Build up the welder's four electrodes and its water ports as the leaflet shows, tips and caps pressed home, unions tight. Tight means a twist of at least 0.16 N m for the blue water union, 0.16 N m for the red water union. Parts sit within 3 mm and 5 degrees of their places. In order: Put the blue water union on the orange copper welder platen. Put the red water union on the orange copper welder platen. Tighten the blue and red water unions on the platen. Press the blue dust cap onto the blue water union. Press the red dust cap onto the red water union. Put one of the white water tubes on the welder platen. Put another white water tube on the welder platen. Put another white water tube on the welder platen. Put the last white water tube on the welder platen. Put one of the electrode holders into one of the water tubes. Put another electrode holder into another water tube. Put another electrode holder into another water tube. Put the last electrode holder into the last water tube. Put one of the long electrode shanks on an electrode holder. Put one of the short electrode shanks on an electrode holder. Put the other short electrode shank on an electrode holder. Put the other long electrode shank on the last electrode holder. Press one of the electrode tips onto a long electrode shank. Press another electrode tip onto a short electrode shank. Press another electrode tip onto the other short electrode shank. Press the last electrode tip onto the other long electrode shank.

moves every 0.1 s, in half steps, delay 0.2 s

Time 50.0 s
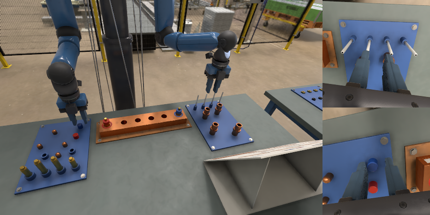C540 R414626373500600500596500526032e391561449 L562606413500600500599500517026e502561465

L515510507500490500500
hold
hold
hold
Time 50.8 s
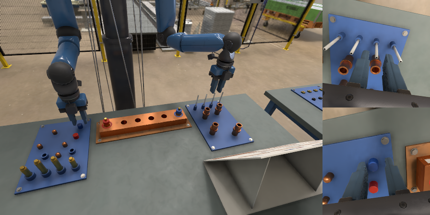C540 R414627372500600500597500526032e391561449 L565608414500600500597500526026e504561464

R498522497 L500500500
R500514500
hold
hold
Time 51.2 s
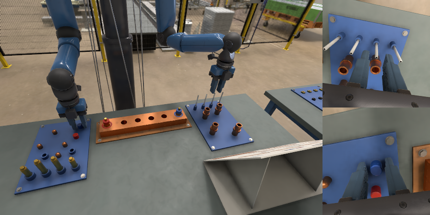C540 R413632371500600500597500526032e391561448 L565608414500600500597500526026e504561464

R501500502501500502477
hold
hold
hold
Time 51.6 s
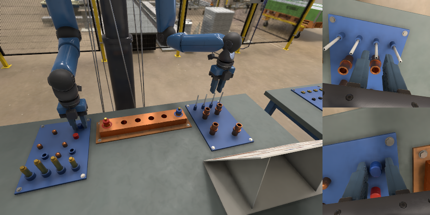C540 R413632371499600500597501526026e391561447 L565608414500600500597500526026e504561464

R498498501
hold
hold
R500500500
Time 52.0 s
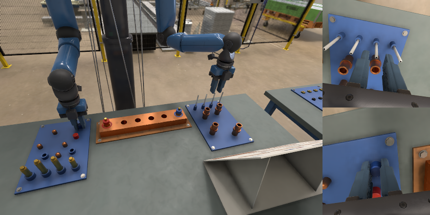C540 R413632372499600500597501526019e391561447 L565608414500600500597500526026e504561464

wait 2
R504480502
R514460510
R541460527
R569468542
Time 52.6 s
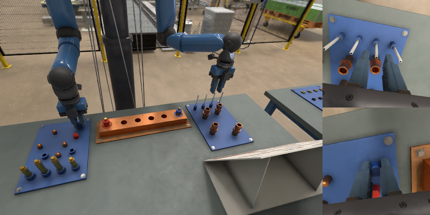C540 R414628372499600500597501526019e391561448 L565608414500600500597500526026e504561464

R589476540
R599484533
R604488523
R605490517
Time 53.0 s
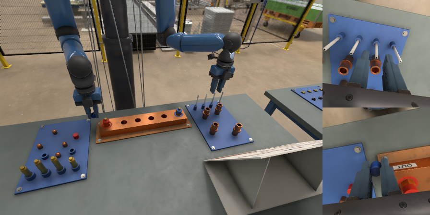C540 R433622381499600500597501526019e389561447 L565608414500600500597500526026e504561464

R607490513
R608488512500500497500
R608488512
R607488510
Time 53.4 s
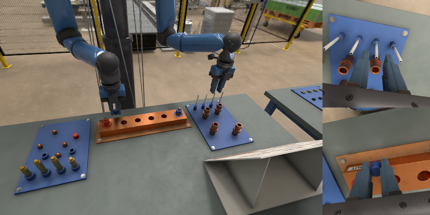C540 R456620384499600500597501526019e397561438 L565608414500600500597500526026e504561464

R607488510
R607488510
R606488509
R606486509
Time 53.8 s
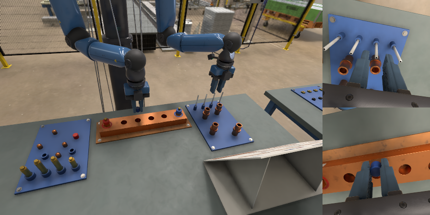C540 R480617387499600500597501526019e413558430 L565608414500600500597500526026e504561464

R606486509
R605488510
R600488511
R595488510
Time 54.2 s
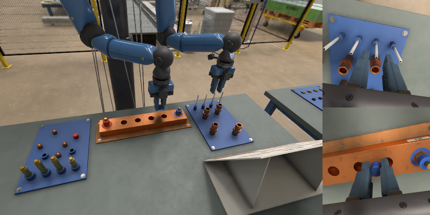C540 R504615389499600500597501526019e432550423 L565608414500600500597500526026e504561464

R571490507
R544492503
R518496502
R506498501
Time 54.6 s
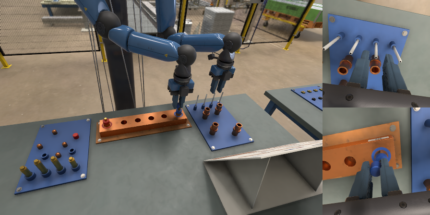C540 R520613390499600500597501526019e447540420 L566608414500600500597500526026e504561464

hold
hold
R500502500
R500508500
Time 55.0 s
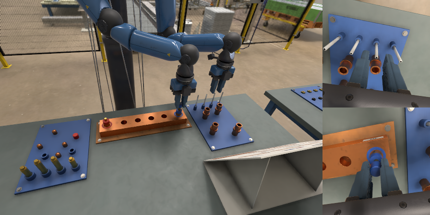C540 R520613390500600500597500526019e448539420 L565608414500600500597500526026e504561464

R500510500
R500512500
R499516498
R498522501
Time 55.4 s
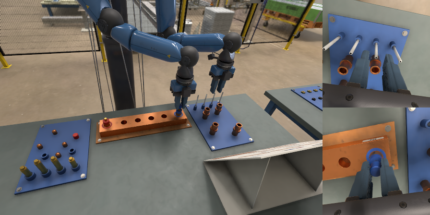C540 R520615390500600500597500526019e448539420 L565608414500600500597500526026e504561464

R498532501
R500528500
R498522501
R498520501
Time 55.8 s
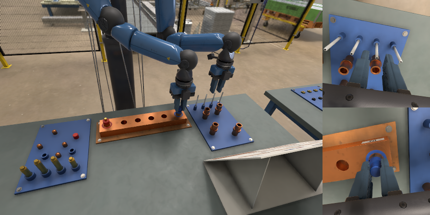C540 R520618390500600500597500526019e450537419 L565608414500600500597500526026e504561464

hold
hold
R498510501
R498502501501500502513
R498500501
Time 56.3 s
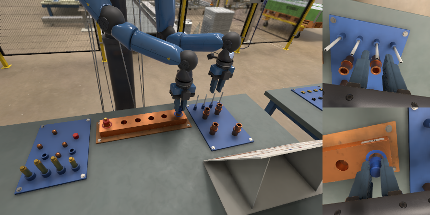C540 R520618390500600500597500526019e450537419 L565608415500600500597500526026e504561464

R498500501500500500500
hold
hold
hold
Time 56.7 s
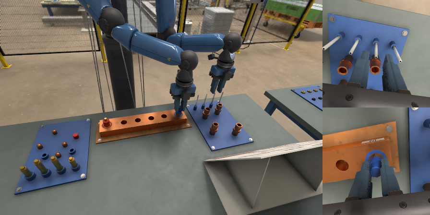C540 R520618390500600500597500526032e449538419 L566608414500600500597500526026e504561464

R502496499
R503480490
R502464479
R492452467
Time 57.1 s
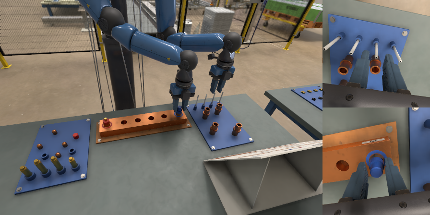C540 R520617390500600500597500526032e449538419 L565608414500600500597500526026e504561464

R476450458
R445470456
R416492456
R400510462
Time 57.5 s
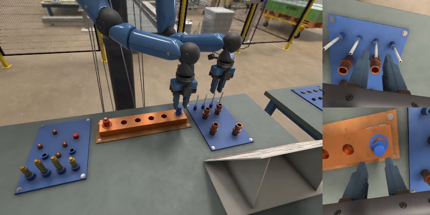C540 R517607382500600500597500526032e443541417 L566608414500600500597500526026e504561464

R397520467
R398522469
R401522469
R401522469
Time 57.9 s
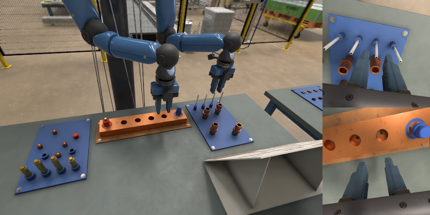C540 R495610374500600500597500526032e427551418 L565608414500600500597500526026e504561464

R401522469
R401520469
R399520468
R399520471
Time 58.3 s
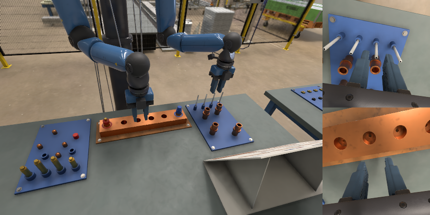C540 R473614367500600500597500526032e413556422 L565608414500600500597500526026e504561464

R400520475
R399520478
R399522481
R398522483
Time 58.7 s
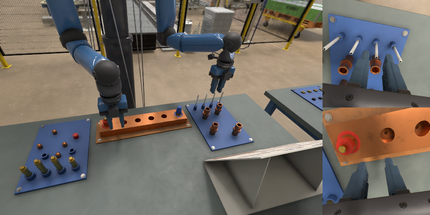C540 R450619360500600500597500526032e403559426 L565608414500600500597500526026e504561464

R397520489
R401518494
R408516498
R431512502
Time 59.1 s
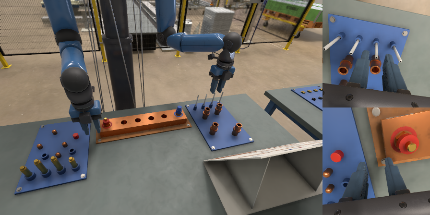C540 R428623357500600500597500526032e397560432 L565608414500600500597500526026e504561464

R455508502
R480504502
hold
R502500499
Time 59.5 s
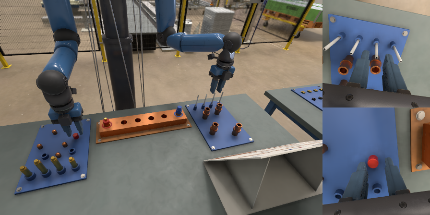C540 R414626358500600500597500526032e394561435 L565608414500600500597500526026e504561464

hold
R500502500
R500512500
R500524500
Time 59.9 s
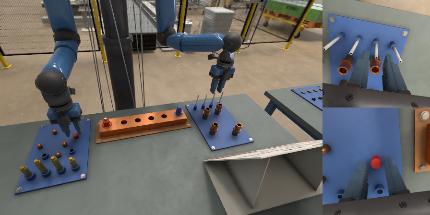C540 R414626358500600500597500526032e395561435 L565608414500600500597500526026e504561464

R500526500
R500522500
R500512500
hold
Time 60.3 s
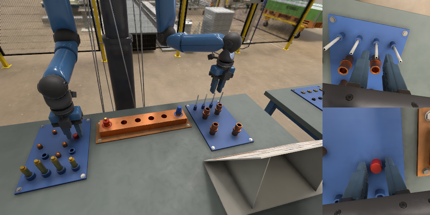C540 R414631358500600500597500526032e395561434 L565608414500600500597500526026e504561464

hold
R500498500500500500477
hold
R500500500
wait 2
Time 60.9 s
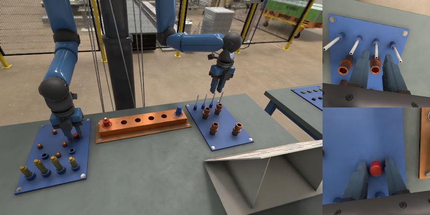C540 R414632358500600500597500526032e395561434 L565608414500600500597500526026e504561464

hold
hold
hold
R505482504
R515462507
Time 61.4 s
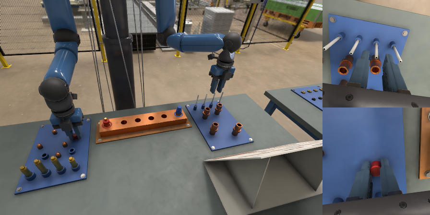C540 R414632358500600500597500526019e395561434 L565608414500600500597500526026e504561464

R535448512
R557444522
R571448528
R579454533
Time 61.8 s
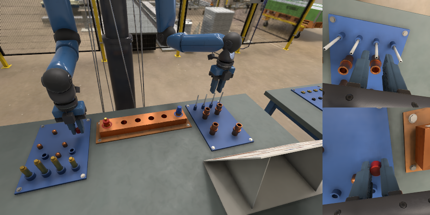C540 R422622360499600499597501526019e395561436 L565608414500600500597500526026e504561464

R579462533
R574472529
R555486520
R534498513
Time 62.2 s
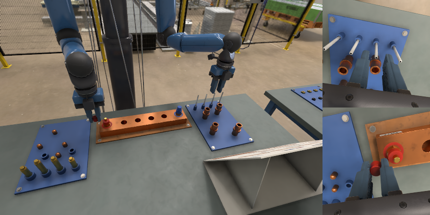C540 R439613367499600500597501526019e397561435 L565608414500600500597500526026e504561464

R515502507
R504502502
hold
hold
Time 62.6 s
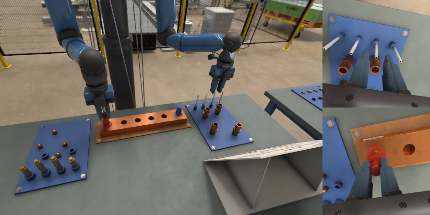C540 R443613369500600500597500526019e398561435 L565608414500600500597500526026e504561464

R500502500
R500508500
R500510500
R500512500
R500518500
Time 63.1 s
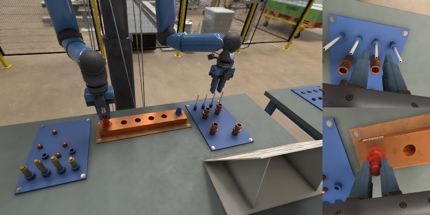C540 R443614369500600500597500526019e398561435 L565608414500600500597500526026e504561464

R498522501
R498532501
R500530500
R500522500
